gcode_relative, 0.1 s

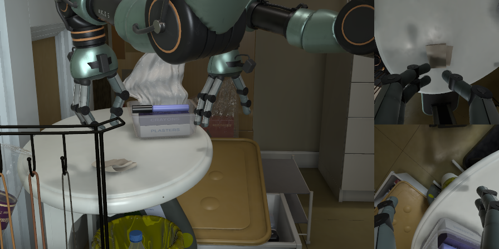R 560 -155 722, 0 0 -100, 0 100 0, 126, tips 0 -75 146, 12 74 147, -12 74 147. L 596 136 750, -1 -15 -99, -4 -99 15, 18, tips 0 18 146, 12 -18 147, -12 -17 147. Camera -133 576 973, 72 -64 -27, -67 -75 0

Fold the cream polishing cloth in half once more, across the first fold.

T2 G91 G1 X2.6 Y-5.0 Z-6.5 A2.0 B0.0 C-0.7 S12.0
T2 M100 (thumb) 0.0 -1.7 -0.5
T2 M100 (index) 0.0 1.9 0.1
T2 M100 (middle) 0.0 1.8 -0.4
